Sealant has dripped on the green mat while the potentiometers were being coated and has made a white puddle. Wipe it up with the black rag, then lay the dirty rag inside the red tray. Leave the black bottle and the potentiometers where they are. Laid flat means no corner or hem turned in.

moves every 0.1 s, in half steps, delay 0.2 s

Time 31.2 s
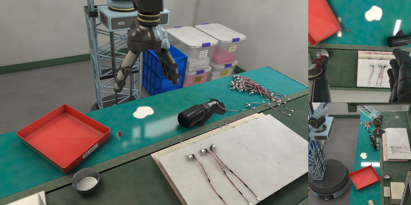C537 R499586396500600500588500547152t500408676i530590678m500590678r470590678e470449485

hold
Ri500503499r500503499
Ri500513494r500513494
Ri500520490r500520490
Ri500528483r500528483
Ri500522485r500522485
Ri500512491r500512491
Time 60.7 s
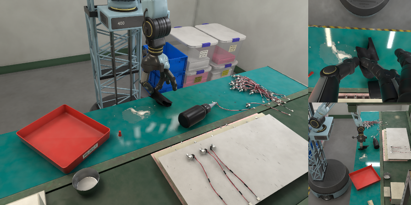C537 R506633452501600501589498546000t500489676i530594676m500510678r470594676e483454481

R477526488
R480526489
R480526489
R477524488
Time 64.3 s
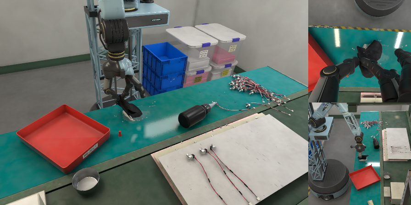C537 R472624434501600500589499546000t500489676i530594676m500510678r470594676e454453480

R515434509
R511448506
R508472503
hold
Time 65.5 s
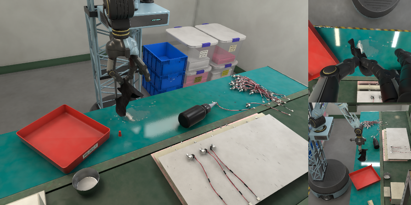C537 R475611436501600501589498546000t500489676i530594676m500510678r470594676e453443493

hold
hold
hold
hold
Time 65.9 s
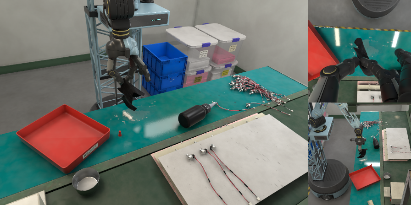C537 R475611436501600501589498546000t500489676i530594676m500510678r470594676e453443493

hold
hold
hold
hold
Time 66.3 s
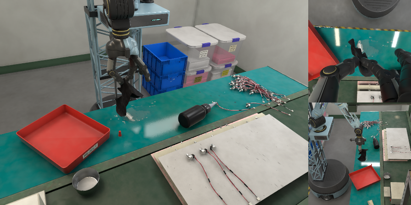C537 R475611436501600501589498546000t500489676i530594676m500510678r470594676e453443493

hold
hold
hold
hold
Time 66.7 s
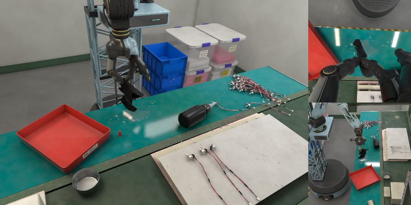C537 R475611436501600501589498546000t500489676i530594676m500510678r470594676e453443493

hold
hold
hold
hold
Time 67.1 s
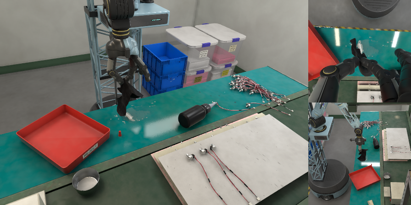C537 R475611436501600501589498546000t500489676i530594676m500510678r470594676e453443493

hold
hold
hold
hold
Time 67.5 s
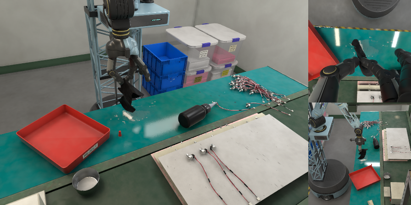C537 R475611436501600501589498546000t500489676i530594676m500510678r470594676e453443493

hold
hold
hold
hold
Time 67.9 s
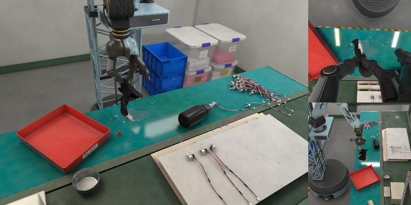C537 R475611436501600501589498546000t500489676i530594676m500510678r470594676e453443493

hold
hold
hold
hold
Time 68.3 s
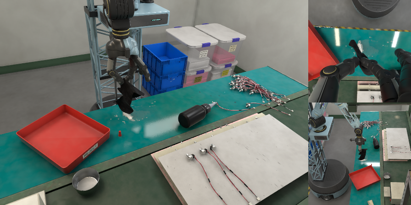C537 R475611436501600501589498546000t500489676i530594676m500510678r470594676e453443493

hold
hold
hold
hold
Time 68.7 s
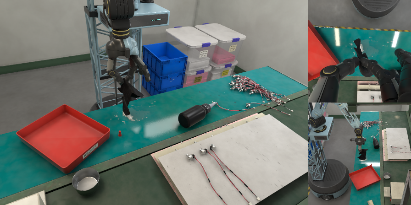C537 R475611436501600501589498546000t500489676i530594676m500510678r470594676e453443493

hold
hold
hold
hold
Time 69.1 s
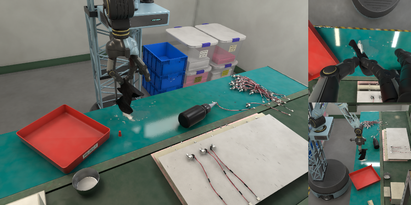C537 R475611436501600501589498546000t500489676i530594676m500510678r470594676e453443493

hold
hold
hold
hold
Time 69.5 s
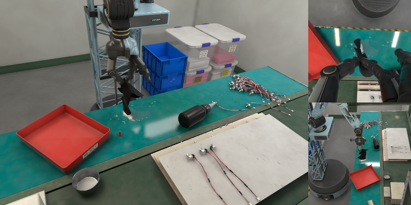C537 R475611436501600501589498546000t500489676i530594676m500510678r470594676e453443493

hold
hold
hold
R475504489
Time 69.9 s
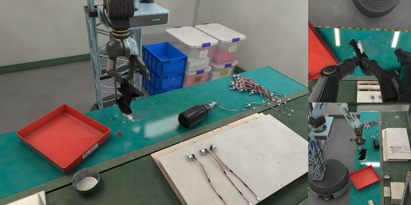C537 R475611436501600501589498546000t500489676i530594676m500510678r470594676e453443493

R449510479
R433512473
R430514472
R428514471
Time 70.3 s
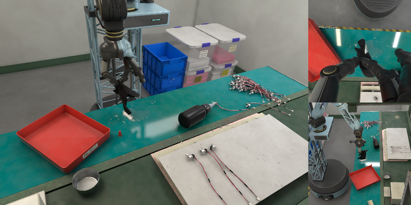C537 R466612432501600501589498547000t500489676i530594676m500510678r470594676e448445491

R430516472
R451528483499500498500
R477540493
R504544505
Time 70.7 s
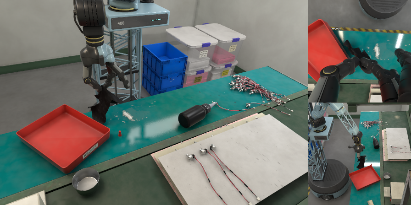C537 R452618427503600501588497547000t500489676i530594676m500510678r470594676e439450487

R521542512
R530540517
R530540517
R529540515
